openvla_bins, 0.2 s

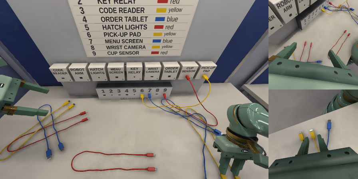R 333 284 353, -4 97 24, -100 -6 6, 30. L -334 41 370, 55 33 77, 50 60 -62, 110. Base. Head -3 44. Camera 502, 0 -72 -70

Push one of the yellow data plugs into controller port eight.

129 138 132 130 118 119 70 128 128 128 128 128 128 255 128 128 128 128 128
